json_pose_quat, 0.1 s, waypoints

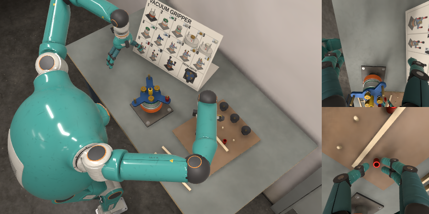R 526 -214 44, 0 0 -100, -67 -74 0, 27, tips 0 -23 146, 12 21 146, -12 21 146. L 384 218 164, -1 0 -100, 100 9 -1, 126, tips 0 84 140, 12 -83 141, -12 -83 141. Base. Camera 63 -672 1284, 25 44 -86, 87 -50 0
{"right": {"position": [0.526, -0.214, 0.044], "rotation": [0.001, -0.934, 0.358, 0.000], "gripper": 0.027, "thumb": [0.000, -0.023, 0.146], "index": [0.012, 0.021, 0.146], "middle": [-0.012, 0.021, 0.146]}, "left": {"position": [0.384, 0.218, 0.164], "rotation": [0.004, -0.676, -0.737, 0.003], "gripper": 0.126, "thumb": [0.000, 0.084, 0.140], "index": [0.012, -0.083, 0.141], "middle": [-0.012, -0.083, 0.141]}, "base": [0.000, 0.000, 0.000]}

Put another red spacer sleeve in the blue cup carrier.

{"right": {"position": [0.526, -0.215, 0.037], "rotation": [0.001, -0.933, 0.360, -0.001], "thumb": [0.000, -0.023, 0.145]}, "left": {"rotation": [0.002, -0.677, -0.736, 0.001], "thumb": [0.000, 0.085, 0.140], "index": [0.012, -0.082, 0.142], "middle": [-0.012, -0.083, 0.142]}}
